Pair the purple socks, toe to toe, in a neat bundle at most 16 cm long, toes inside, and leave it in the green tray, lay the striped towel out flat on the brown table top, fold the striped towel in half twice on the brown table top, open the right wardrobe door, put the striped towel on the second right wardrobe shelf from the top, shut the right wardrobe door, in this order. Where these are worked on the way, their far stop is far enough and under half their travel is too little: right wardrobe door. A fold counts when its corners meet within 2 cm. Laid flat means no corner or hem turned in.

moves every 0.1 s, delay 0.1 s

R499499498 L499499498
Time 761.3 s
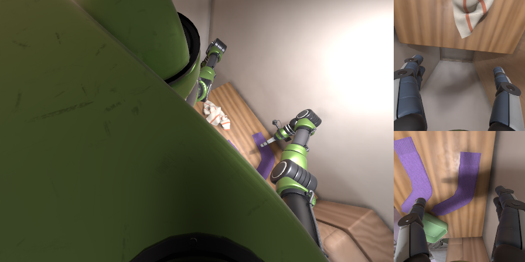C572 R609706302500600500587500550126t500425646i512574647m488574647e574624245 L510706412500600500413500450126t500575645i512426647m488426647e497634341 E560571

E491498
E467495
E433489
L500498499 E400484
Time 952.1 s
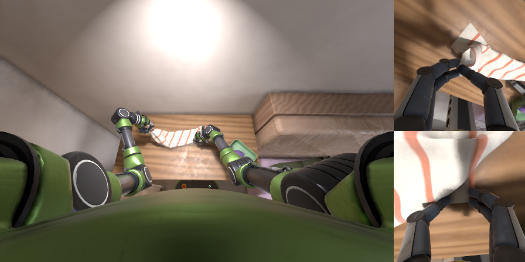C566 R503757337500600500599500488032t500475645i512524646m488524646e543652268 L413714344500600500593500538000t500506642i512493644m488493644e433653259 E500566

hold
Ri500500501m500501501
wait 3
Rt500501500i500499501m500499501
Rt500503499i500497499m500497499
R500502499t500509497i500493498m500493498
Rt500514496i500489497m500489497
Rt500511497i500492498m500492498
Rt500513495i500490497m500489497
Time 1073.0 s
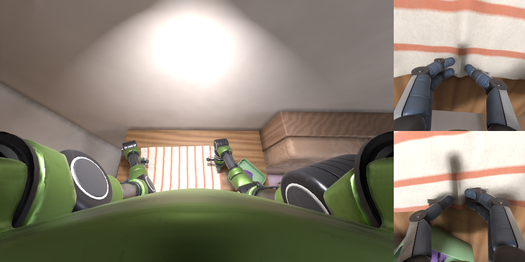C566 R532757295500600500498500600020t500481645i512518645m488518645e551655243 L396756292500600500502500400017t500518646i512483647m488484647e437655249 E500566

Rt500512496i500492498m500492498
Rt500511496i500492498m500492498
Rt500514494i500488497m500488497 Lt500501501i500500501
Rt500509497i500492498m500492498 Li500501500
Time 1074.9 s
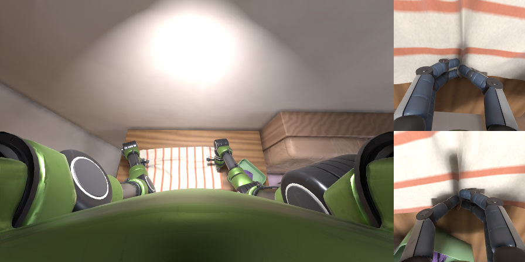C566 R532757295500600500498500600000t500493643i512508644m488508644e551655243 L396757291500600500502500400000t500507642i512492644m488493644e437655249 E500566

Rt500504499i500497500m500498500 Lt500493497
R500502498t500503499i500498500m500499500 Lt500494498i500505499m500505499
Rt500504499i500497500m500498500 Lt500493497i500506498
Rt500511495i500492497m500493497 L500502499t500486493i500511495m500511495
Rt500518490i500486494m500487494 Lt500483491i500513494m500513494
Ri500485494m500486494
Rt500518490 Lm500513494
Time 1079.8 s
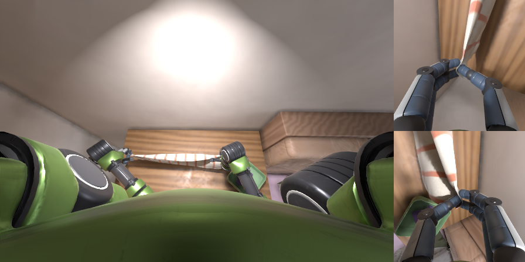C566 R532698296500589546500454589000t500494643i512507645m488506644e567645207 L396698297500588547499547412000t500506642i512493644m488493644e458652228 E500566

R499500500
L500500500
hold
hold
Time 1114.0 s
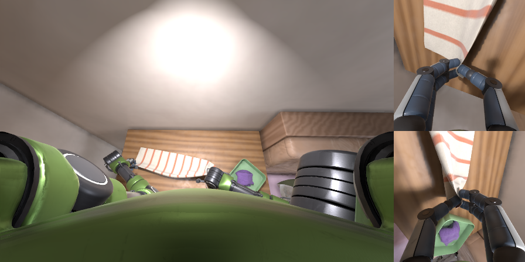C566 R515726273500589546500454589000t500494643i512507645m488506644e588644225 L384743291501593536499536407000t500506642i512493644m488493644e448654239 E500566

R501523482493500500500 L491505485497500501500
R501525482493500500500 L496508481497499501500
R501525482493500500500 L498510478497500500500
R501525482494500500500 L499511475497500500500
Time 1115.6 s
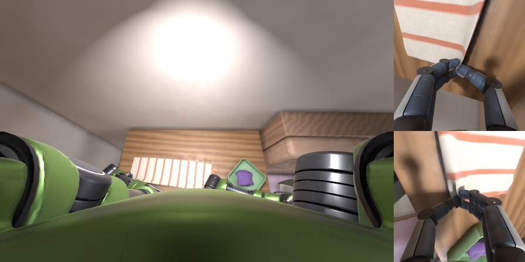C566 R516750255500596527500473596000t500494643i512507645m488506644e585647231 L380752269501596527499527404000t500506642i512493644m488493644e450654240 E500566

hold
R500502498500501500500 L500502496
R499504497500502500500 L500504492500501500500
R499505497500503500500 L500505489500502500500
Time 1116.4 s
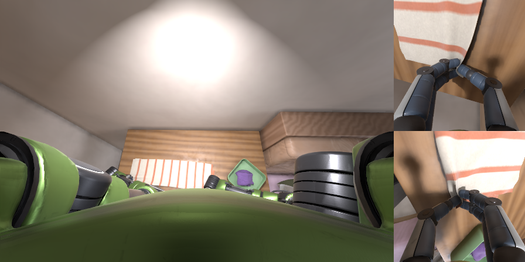C566 R515752254501596526504474596000t500494643i512507645m488506644e584648233 L380754265501596526496526404000t500506642i512493644m488493644e450654240 E500566

R499503499500503500500 L501503494499503500500
R500502499
L500501497
L500501499500501500500
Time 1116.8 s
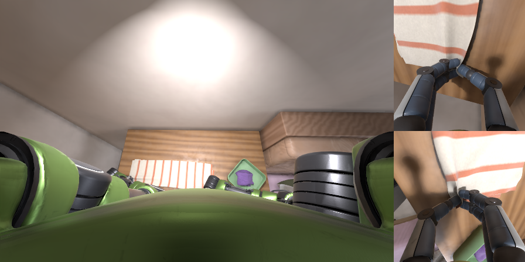C566 R515753254502596526506474596000t500494643i512507645m488505644e584648233 L380755264502597526493526404000t500506642i512493644m488493644e450654241 E500566

hold
L500500500
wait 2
L500498498t500491495i500508496m500508496
L500497497t500502500i500499500m500499500
L500497496t500516503i500487502m500486502
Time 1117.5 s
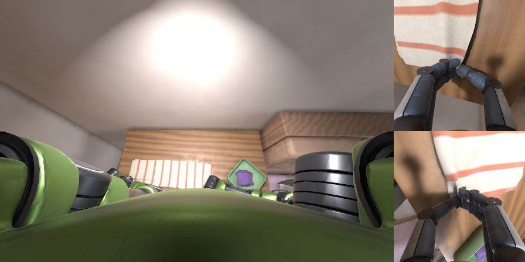C566 R515754254502597526507474596000t500494643i512507645m488505644e584648233 L380755264502597526493526404000t500506642i512493645m488493644e450654241 E500566

L500497496t500512503i500491502m500490502
L500497496t500518503i500484502m500484502
L500497496t500506501i500494501m500494501
L500495496t500510500i500489500m500490500
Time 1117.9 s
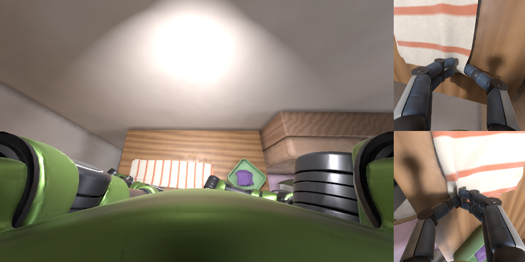C566 R515754254502597526507474596000t500494643i512507645m488505644e584648233 L380754263502597526493526404020t500519645i512483646m488482646e451654241 E500566

L500494496t500503500i500496500m500496500
L500492495t500507500i500492500m500492500
L501491495i500495500
L502487497499499500500
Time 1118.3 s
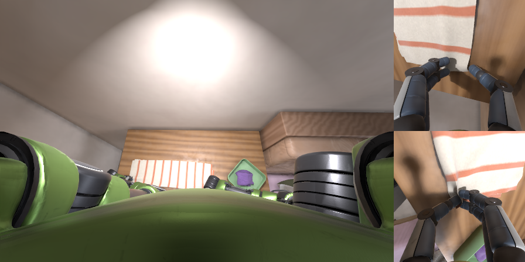C566 R515754254502597526507474596000t500494643i512507645m488505644e584648233 L380752261502597526493526404036t500527645i512474647m488474647e452654240 E500566

L504483500498498501500
L504480502498497501500
L505478505498497501500
L509476512497495500500
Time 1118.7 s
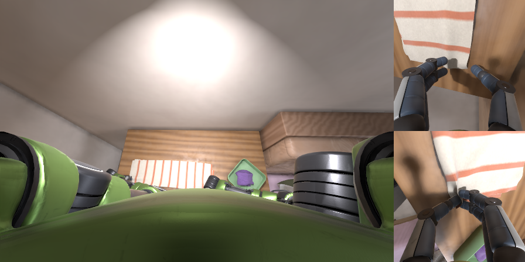C566 R515754254502597526507474596000t500494643i512507645m488506644e584648233 L381748261501597524494524403043t500531645i512470647m488470647e455653239 E500566

L515474520496493499500
L520472525495492498500
L522473526496491498500
L518480519
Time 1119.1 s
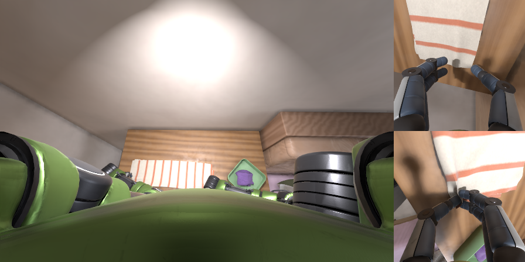C566 R515754254502597526507474596000t500494643i512507645m488506644e584648233 L384740266499598520500520402043t500531645i512470647m488470647e457653236 E500566

hold
hold
hold
L500499500500500499500
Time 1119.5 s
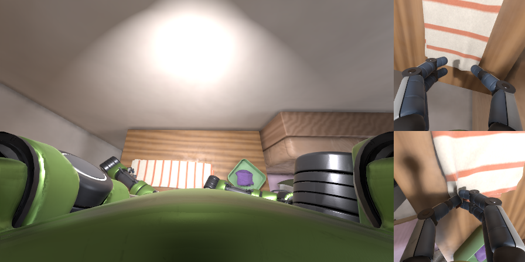C566 R515754254502597526507474596000t500494643i512507645m488506644e584648233 L389735271499598518506518402043t500531645i512470647m488470647e457653233 E500566

hold
hold
L507501503500497500500
L515502507501495500500
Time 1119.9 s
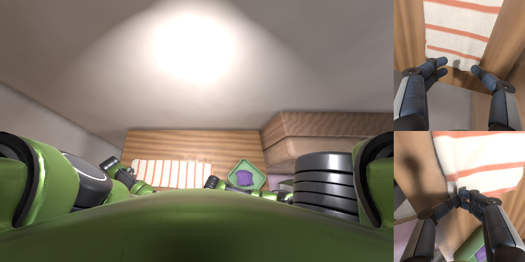C566 R515754254502597526507474596000t500494643i512507645m488506644e584648233 L389735271500598518506518402043t500531645i512470647m488470647e457653234 E500566

L526502512501491500500
L534502515502488500500
L542502517503485499500
L548503518503482499500
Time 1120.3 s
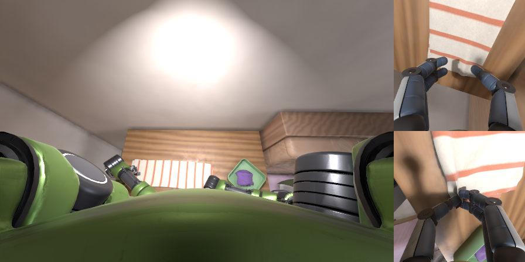C566 R515754254502597526507474596000t500494643i512507645m488506644e584648233 L395736274498598519514519403043t500531645i512470647m488470647e458652230 E500566

L552503519503481499500
L554503517503481499500
L545502513503485499500
L529501507502490499500
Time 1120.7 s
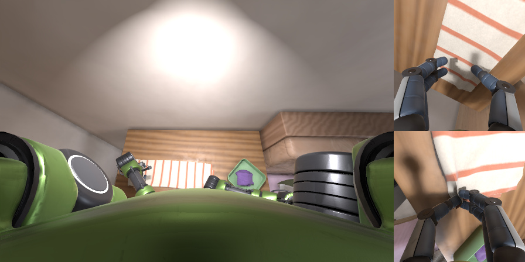C566 R515754254502597526507474596000t500494643i512507645m488506644e584648233 L410737280494598521532521408043t500531645i512470647m488470647e458650222 E500566

hold
hold
hold
hold
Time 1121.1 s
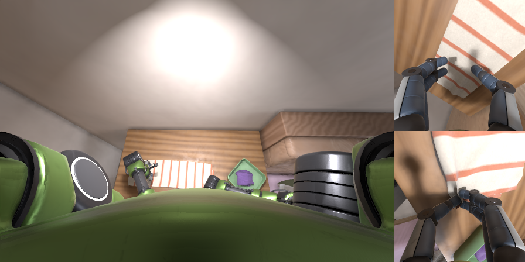C566 R515754254502596526507474596000t500494643i512507645m488506644e584648233 L417737282493597522540523411043t500531645i512470647m488470647e457649217 E500566

hold
L503500505500498500500
L508500511499495500500
L516500519498490501500
L524500524498486502500
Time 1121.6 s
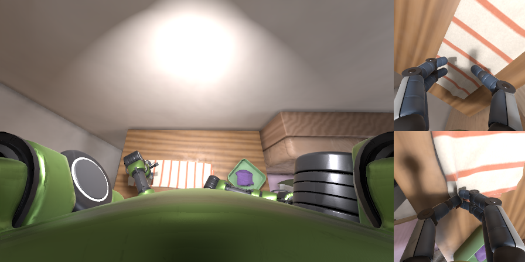C566 R515754254502596526507474596000t500494643i512507645m488506644e584648233 L418737283493597521542523412043t500531645i512470647m488470647e456649217 E500566

L532500526497483502500
L537499526497481502500
L542499522496480502500
L546499518496479502500
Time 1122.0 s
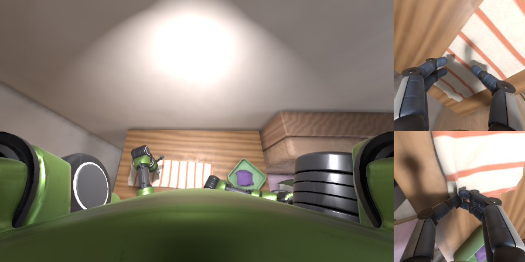C566 R515754254502597526507474596000t500494643i512507645m488506644e584648233 L426737291487598517555521420043t500531645i512470647m488470647e448651218 E500566

L549499512497480502500
L552500508498481502500
L556502504498482502500
L560503502498482502500
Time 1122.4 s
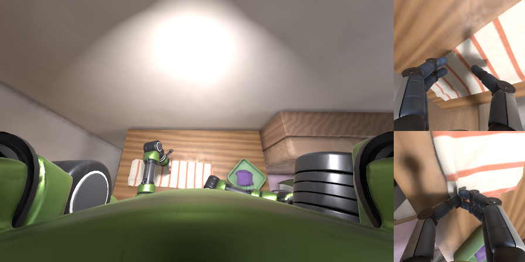C566 R515754254502597526507474596000t500494643i512507645m488506644e584648233 L441737296480598510571521432043t500531645i512470647m488470647e440652220 E500566

L563503501498482502500
L564503501498482501500
L565502501498482501500
L566501500498483501500
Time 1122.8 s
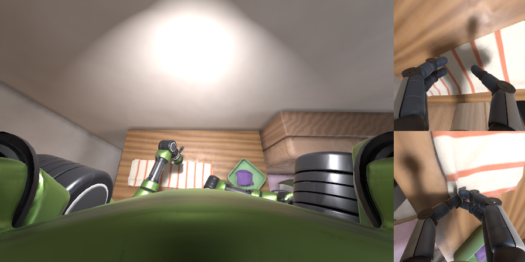C566 R515754254502597526507474596000t500494643i512507645m488506644e584648233 L459738296475597503582522447043t500531645i512470647m488470647e434653226 E500566

L568500496497486501500
L569500492497489501500
L569500488497490500500
L569501486497491500500
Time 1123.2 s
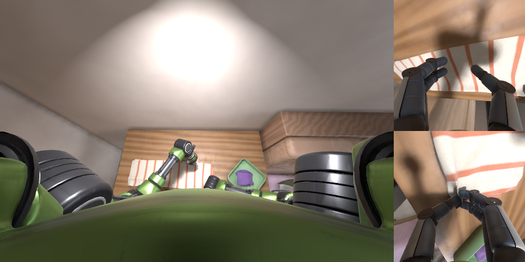C566 R515754254502597526507474596000t500494643i512507645m488506644e584648233 L480738296473596497588523460043t500531645i512470647m488470647e434654236 E500566

L566501483497491500500
L562500482497492500500
L555500482496492500500
L548502484497492500500
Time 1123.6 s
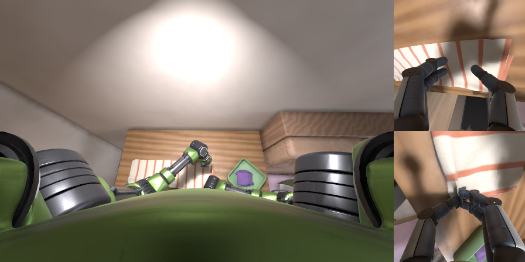C566 R515754254502597526507474596000t500494643i512507645m488506644e583648233 L500739291472596491592524467043t500531645i512470647m488470647e440655245 E500566

L537512487
L527523489
L517530492
L511530495
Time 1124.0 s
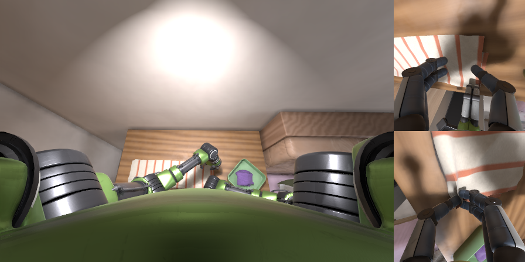C566 R515754254502597526507474596000t500494643i512507645m488506644e583648233 L513741286472595487593523473043t500531645i512470647m488470647e447654250 E500566

L506521498
L502512499
hold
hold
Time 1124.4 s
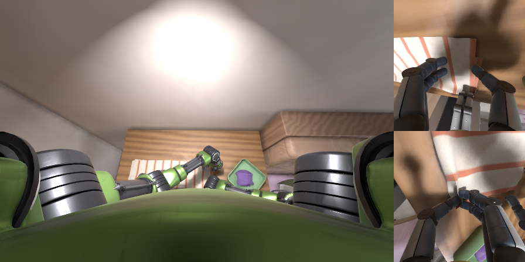C566 R515754254502597526507474596000t500494643i512507645m488506644e583648233 L516749285472595486594523473043t500531645i512470647m488470647e452654253 E500566

hold
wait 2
L501503499
L502506499
L502509499
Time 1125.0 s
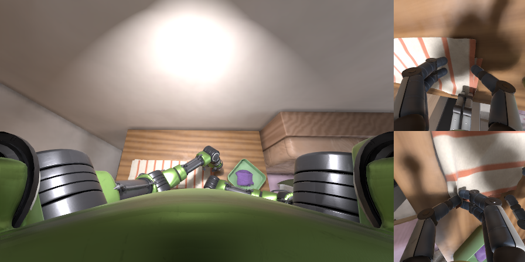C566 R515754254502597526507474596000t500494643i512507645m488506644e583648233 L516750285473595486594523473043t500531645i512470647m488470647e452654253 E500566

L502510499
L503511499
L503509500
L502506500
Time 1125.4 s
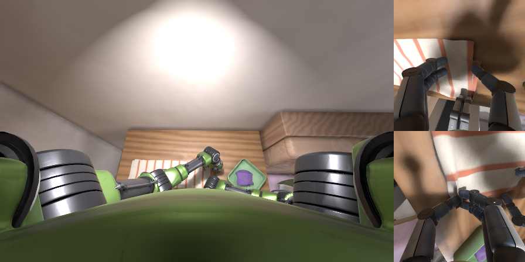C566 R515754254502597526507474596000t500494643i512507645m488506644e583648233 L517753285473595486594523473043t500531645i512470647m488470647e454653254 E500566

hold
hold
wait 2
L499501499
L499502499t500501500
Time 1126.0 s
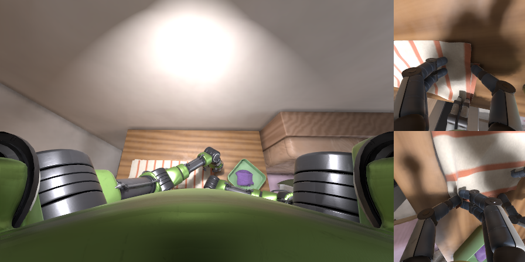C566 R515754254502597526507474596000t500494643i512507645m488506644e583648233 L518755285473595486594523473043t500531645i512470647m488470647e455653255 E500566

L498503499
L498504499
hold
L498503499t500502501
L498502499
hold
Lt500503502
hold
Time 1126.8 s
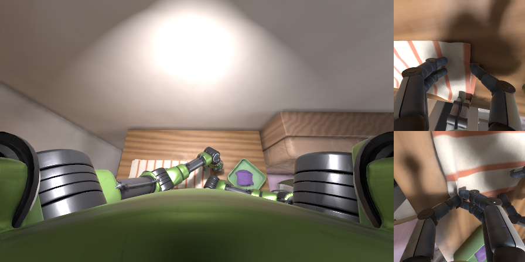C566 R515754254502597526507474596000t500494643i512507645m488506644e583648233 L518755285474596486594522473042t500530645i512470647m488470647e455653255 E500566

Lt500504501
Lt500504501
hold
Lt500505501
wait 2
R500500498 Lt500505501
R500500496
R501499493 Lt500506501
R501499492 L498502499
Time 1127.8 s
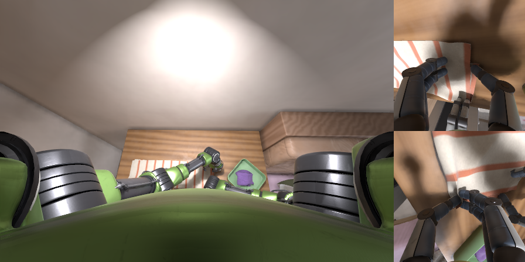C566 R515754254502596526507474596000t500494643i512507645m488506644e584648234 L518755285474596486594522473043t500530646i512470647m488470647e455653255 E500566

R501499492
R500499493
R500499492
R501498492t500518490
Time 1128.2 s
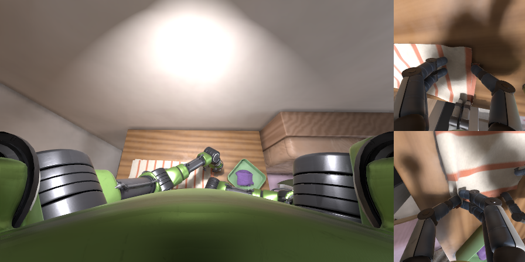C566 R516753251502596526507474596000t500494643i512507645m488506644e585648235 L518755285474595486594522473043t500531646i512470647m488470647e455653255 E500566

R502498491499501500500i500485493 Lt500506501
R502498491
R501499491499502500500m500486493
R501499491500502500500
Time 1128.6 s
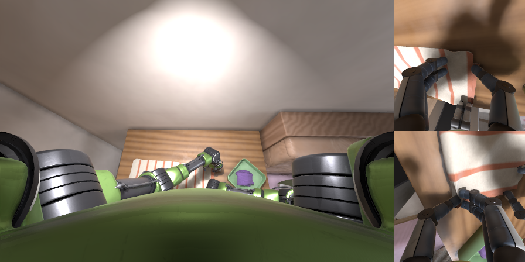C566 R516753249502597526507474596000t500495643i512507645m488507645e586647237 L518755285474595486594522473044t500531646i512470647m488470647e455653255 E500566

R501499491500502501500
R501499491500503501500
R501500491
R500500491499503500500
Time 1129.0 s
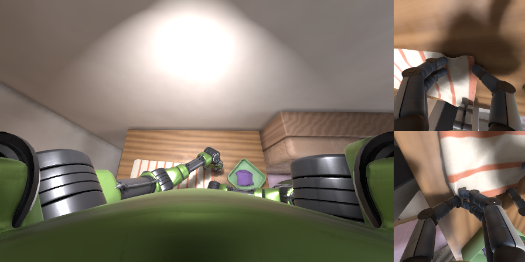C566 R517753246502597526509474596000t500495643i512507645m488507645e588647239 L518755285474595486594522473044t500531646i512470647m488470647e455653255 E500566

R499500500500500500500
R499499503500500500500
hold
hold
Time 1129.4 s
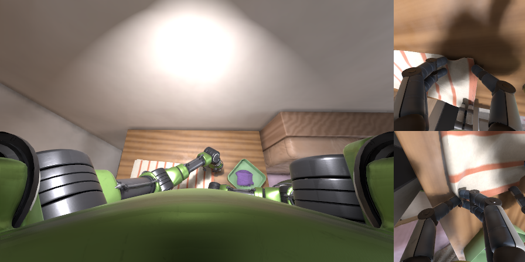C566 R517753246502597526510474596000t500495643i512507645m488508646e588647240 L518755285474595486594522473044t500531646i512470647m488470647e455653255 E500566

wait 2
R499500499 Lt500504501
hold
L499501500t500504500
R499499500500501500500 L499498500
L500494501
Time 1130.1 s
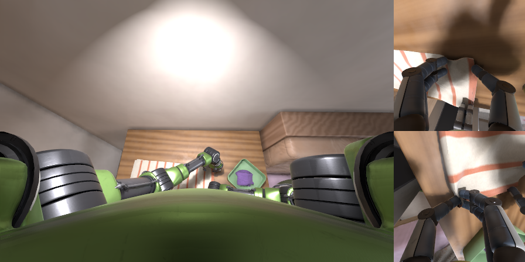C566 R517753246502597526510474596000t500495643i512507645m488508645e588647239 L518755285474595486594522473044t500531646i512470647m488470647e455653255 E500566

L501490501
R500500500 L499487501500499500500t500499500
R502501500 L494483503501499499500t500497500
R504502500 L489480506502498499500t500496500
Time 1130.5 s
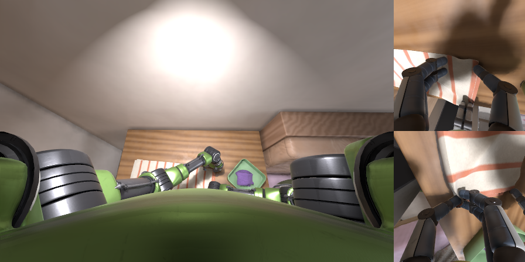C566 R516753246502597525511474596000t500495643i512507645m488507645e588647239 L518752285473595486594523473048t500535646i512470647m488470647e454653254 E500566

R505502499 L486479508503498498500
R505502499 L484479508503498498500
R505502499 L484479509504498498500
R505502499 L482479510504498498500
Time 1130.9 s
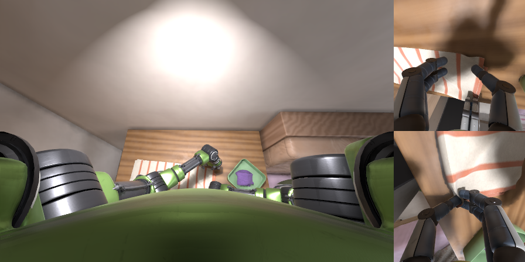C566 R518753246503597525511474596000t500495643i512507645m488507645e589646239 L514746288475596488595521476044t500531646i512470647m488470647e448654251 E500566

R505503499 L476481513505498498500
R505503498501501500500 L471481516505498498500
R506502498 L466482516506498498500
R505501497501501499500 L463482516506499497500
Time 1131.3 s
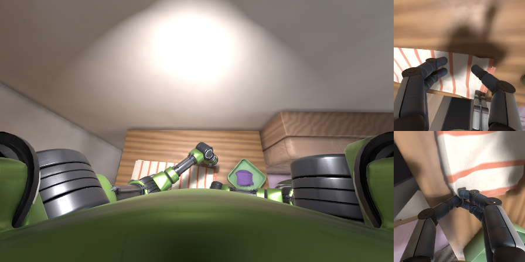C566 R520754246503597526512474596000t500495643i512507645m488507645e590646239 L508740292478597492596520479044t500531646i512470647m488470647e441655246 E500566

R505501497501501499500 L462482515506499497500
R503501497 L466484513506499498500
L477489508504499499500
hold
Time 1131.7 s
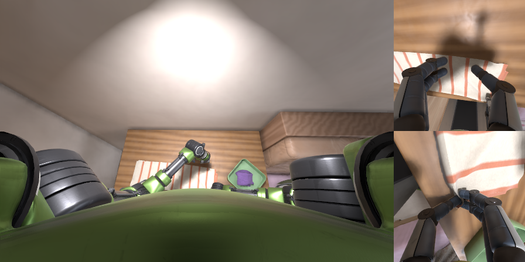C566 R521754246504596527512473596000t500495643i512507645m488507645e591645240 L497734297482598498597518481044t500531646i512470647m488470647e435655239 E500566

R501500499
hold
hold
L500500500
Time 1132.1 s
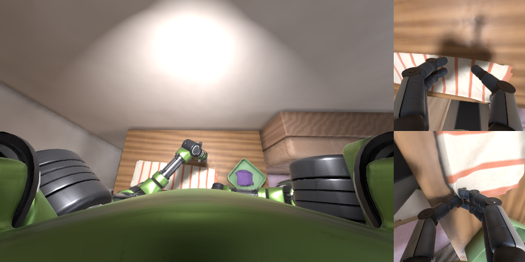C566 R522755245504596527513473595000t500495643i512507645m488507645e591645241 L494733298482598500597518482044t500531646i512470647m488470647e433654237 E500566

Rt500516491i500487494m500487494
R499498497t500506496i500495498m500495497
R499498496t500492501i500506501m500506500
R499497495t500483503i500514502m500514502
R499498496t500486503i500511502m500512502
